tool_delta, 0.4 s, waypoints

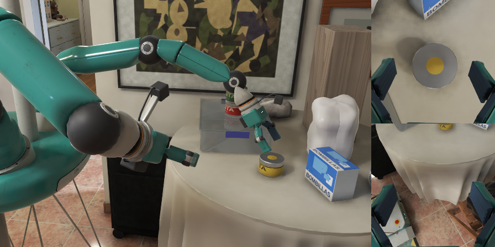R -21 314 624, 43 51 74, 84 7 -54, 96. L 283 482 1008, 53 79 -30, -48 0 -88, 96. Camera 573, 1 38 93, 100 -2 0

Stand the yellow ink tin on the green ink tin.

R500500500500500500500 L492501524500501500500
